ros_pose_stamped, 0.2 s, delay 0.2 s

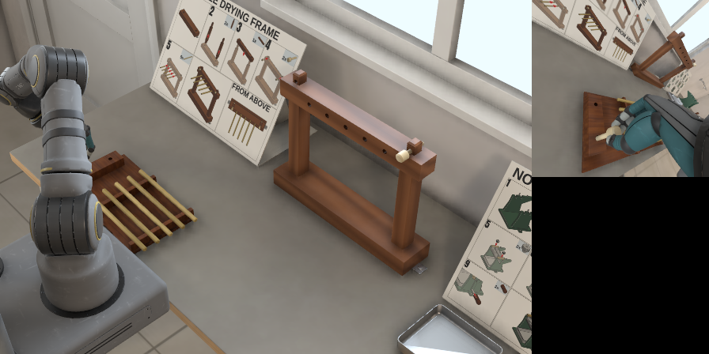R 285 371 83, 0 0 -100, 70 -71 0, 11, tips 12 24 104, 17 49 106, 4 47 105. Base. Camera -356 -970 1280, 49 56 -67, 74 -67 -2
pose: {position: {x: 0.2848, y: 0.3708, z: 0.0832}, orientation: {x: 0.925, y: 0.381, z: 0.001, w: 0.001}}
gripper: {position: 0.0106}
thumb: {thumb_x: 0.0124, thumb_y: 0.0244, thumb_z: 0.1044}
index: {index_x: 0.0171, index_y: 0.0486, index_z: 0.1055}
middle: {middle_x: 0.0038, middle_y: 0.0466, middle_z: 0.1052}
base: {forward: 0.0000, left: 0.0000, turn_left: 0.000}

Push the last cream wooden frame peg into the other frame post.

pose: {position: {x: 0.2945, y: 0.3598, z: 0.1342}, orientation: {x: 0.928, y: 0.373, z: 0.024, w: 0.001}}
gripper: {position: 0.0000}
thumb: {thumb_x: 0.0135, thumb_y: 0.0386, thumb_z: 0.1005}
index: {index_x: 0.0168, index_y: 0.0384, index_z: 0.1021}
middle: {middle_x: 0.0040, middle_y: 0.0430, middle_z: 0.1034}
base: {forward: 0.0000, left: -0.0001, turn_left: 0.000}
